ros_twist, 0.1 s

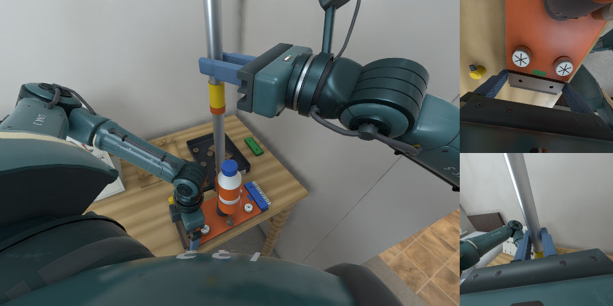R 331 211 458, 4 100 -3, 100 -4 0, 21. L 230 269 23, -18 11 -98, -51 -86 0, 109. Base. Head 32 46. Camera 98 42 566, 59 37 -72, 52 -85 0

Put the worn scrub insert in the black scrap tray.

right_twist: {linear: {x: 0.000, y: 0.000, z: 0.000}, angular: {x: 0.00, y: 0.00, z: 0.00}}
right_gripper: {position: 0.000}
left_twist: {linear: {x: 0.000, y: 0.000, z: 0.000}, angular: {x: 0.00, y: 0.00, z: 0.00}}
left_gripper: {position: 0.069}
cmd_vel: {linear: {x: 0.000, y: 0.000}, angular: {z: 0.00}}
head: {pan: 0.00, tilt: 0.00}
